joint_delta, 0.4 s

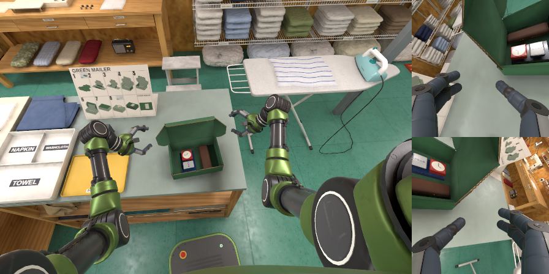R joints 21 18 81 29 -111 -33, 617 -257 191, 56 59 -58, 76 -8 65, 55, tips 0 -35 145, 12 39 147, -12 36 147. L joints 10 16 84 33 -110 -22, 613 158 191, 51 -62 -59, -80 -10 -59, 60, tips 0 36 146, 12 -43 147, -12 -40 146. Torso joints 816. Base. Camera 101 -14 948, 52 -11 -85, -20 -98 0

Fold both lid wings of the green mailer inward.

R411631346353493367492t500502500i500496500m500497500 L423635342355494362492t500499500i500508500m500504500 B500500500
